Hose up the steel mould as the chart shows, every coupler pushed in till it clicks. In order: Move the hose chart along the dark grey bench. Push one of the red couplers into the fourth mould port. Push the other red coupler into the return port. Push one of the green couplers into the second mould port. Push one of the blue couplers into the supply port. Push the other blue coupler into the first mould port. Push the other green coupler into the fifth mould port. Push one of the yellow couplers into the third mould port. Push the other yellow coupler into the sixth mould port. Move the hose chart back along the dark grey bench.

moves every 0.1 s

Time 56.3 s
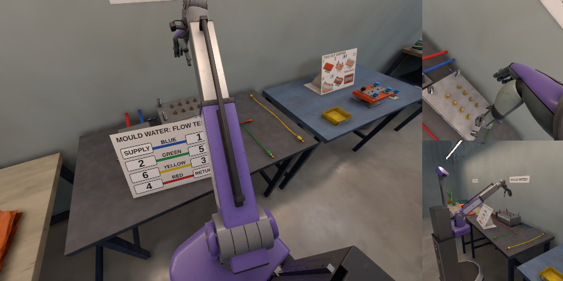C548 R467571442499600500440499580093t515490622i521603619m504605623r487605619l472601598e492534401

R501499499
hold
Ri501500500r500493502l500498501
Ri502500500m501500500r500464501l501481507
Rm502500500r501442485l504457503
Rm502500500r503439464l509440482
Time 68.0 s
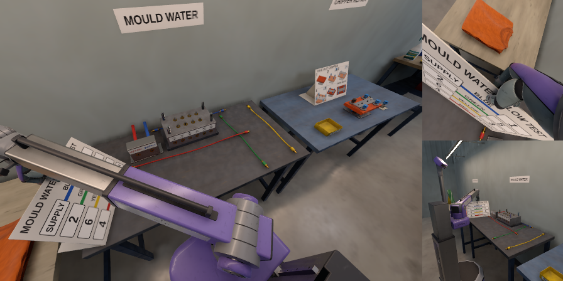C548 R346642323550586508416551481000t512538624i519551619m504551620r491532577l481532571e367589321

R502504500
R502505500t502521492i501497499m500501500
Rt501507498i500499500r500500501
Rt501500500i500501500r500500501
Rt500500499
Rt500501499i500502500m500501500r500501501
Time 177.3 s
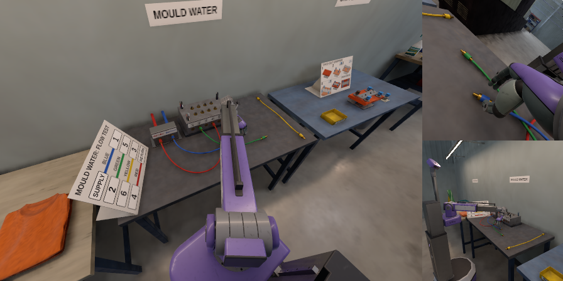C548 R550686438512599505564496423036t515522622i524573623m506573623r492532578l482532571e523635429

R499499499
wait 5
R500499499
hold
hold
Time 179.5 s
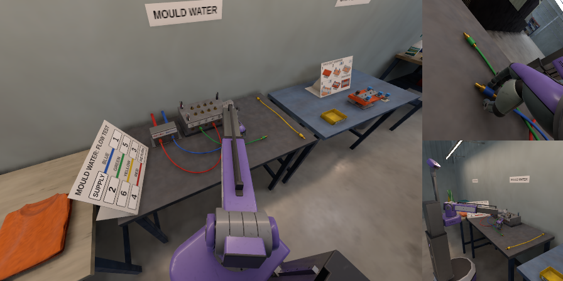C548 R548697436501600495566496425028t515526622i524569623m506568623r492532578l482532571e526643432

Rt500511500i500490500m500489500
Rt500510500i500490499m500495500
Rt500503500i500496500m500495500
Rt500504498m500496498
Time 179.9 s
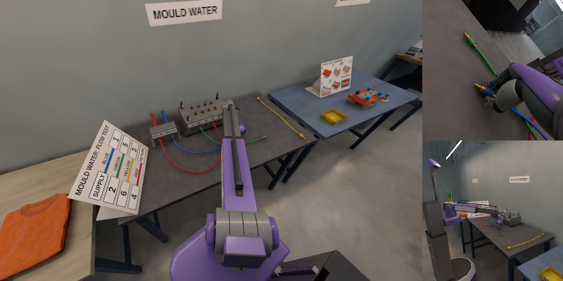C548 R548697436501600495566496425015t515532623i524563623m506561624r492532578l482532571e526643432

Rt502516493i498493498m499490496r500499496l501500497
Rt504527487i498487496m499486493l502499496
Rt504529486i498485496m499485493r500499496
Ri498484495m499485492r500499496l502499496
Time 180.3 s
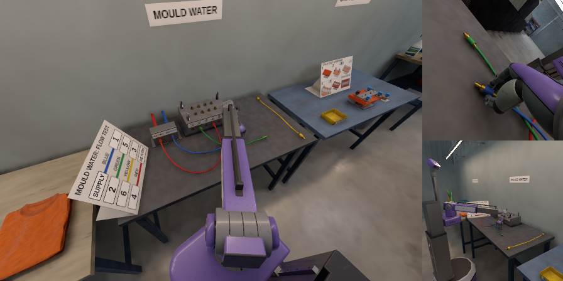C548 R548697436501600495566496425011t516535621i524562623m506559622r492531574l483531567e526643432

R499500500m499485493r500499496l501499496
Rt503528486i497483495m500484493r500499496
Ri497484495m500485493r500499496l501500496
Rt502521491i497488497m499489495r500499496l501500496
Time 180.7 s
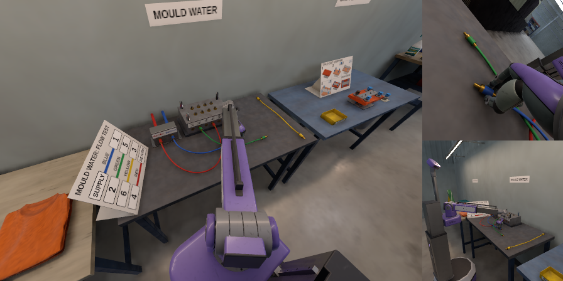C548 R548697436501600495566496425011t516534621i525561623m506558623r492529570l483530562e526643432

Rt501520492i497489497r500499496
Rt502519493i498489497m500489496r500499496l501500497
Rt502518493i499490497m500490496r499500496
Rt502518493l500501498
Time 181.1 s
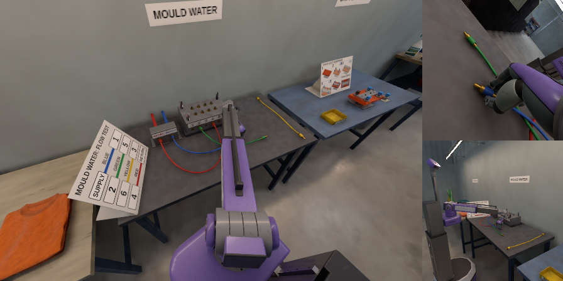C548 R548697436501600495566496425011t515533622i524561623m506557623r492529566l483530558e526643432

Rt502518494m500491496r499500497
Rt501517494i498492498m500492496
R500491499t501516495m500492497r500500498
R499478500502499500500
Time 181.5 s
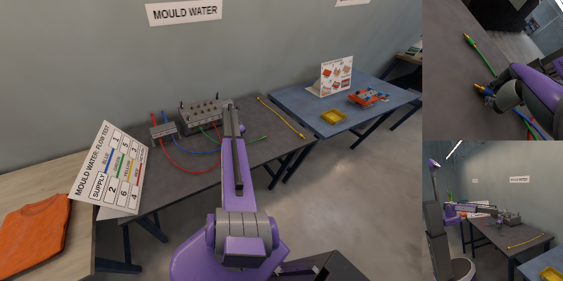C548 R548695436501600495566496425012t515532622i524560622m507557623r492529564l482531557e526642432

R495467498503496500500t501517494
R490461495504493500500
R480463492504488500500
R469471490503482500500
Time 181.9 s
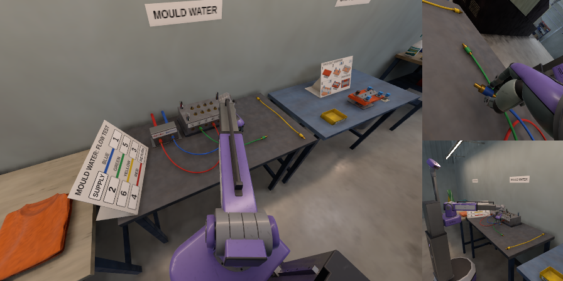C548 R542680434501600501576500435012t515532622i523560622m507557623r492529564l482531557e520629426

R459477489503478500500
R454481488502476501500t502519493i499491498m499491496
R452483488502476501500
R453487487502476502500
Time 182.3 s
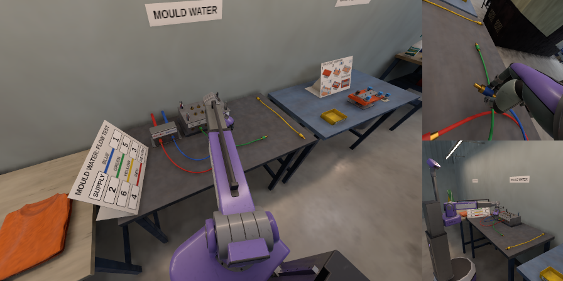C548 R523672430499600504593502464011t515532622i524560622m507557623r492529564l482531557e502621411

R454491486503476502500
R455495487503476503500t501518494i498492498
R457500488503477504500
R458505489503477504500
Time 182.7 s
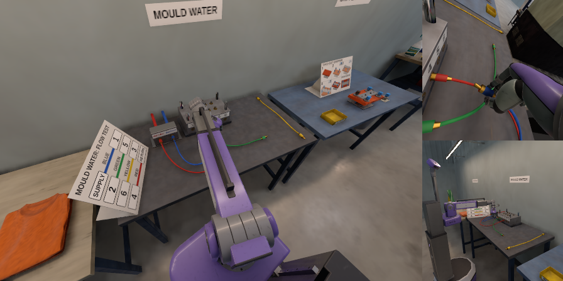C548 R504671425493600507600507499011t515532622i523560622m507557623r492529564l482531557e488619396

R459509488503476504500
R460512489502477504500
R459516492502478505500t501517494i499493498m499492496
R461520498502480504500
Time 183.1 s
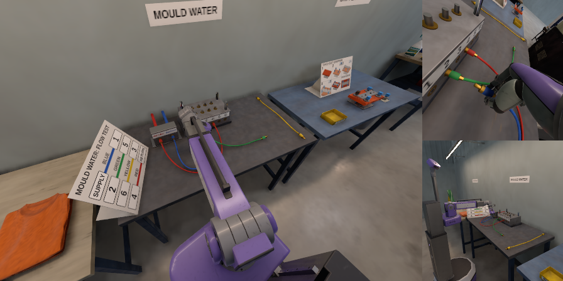C548 R487677421486599507594511531011t515532622i524560622m506557623r492529564l482531557e479623383

R469520504501485503500
R481518509501492502500
R492513510500497502500t502517494
hold
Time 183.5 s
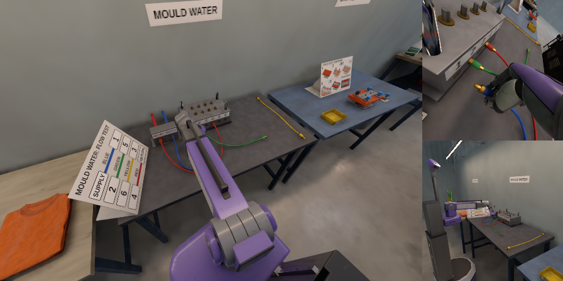C548 R479684424483598506590513541011t515532622i524560622m506558623r492529564l482531557e474629383

hold
hold
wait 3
R501500500
hold
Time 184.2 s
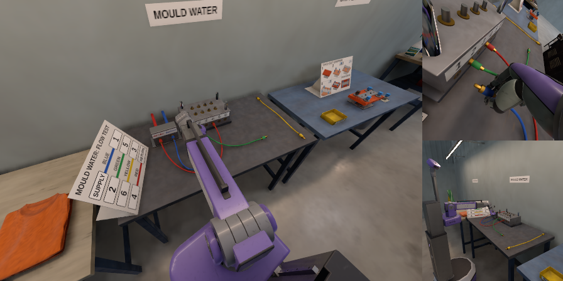C548 R479684424483598506590514541011t515532622i524560622m506558623r492529564l482531557e475629384

R501499500
hold
hold
Rl502500505
hold
hold
Rl501500504
hold
Rl501500504
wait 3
R497501506498502499500
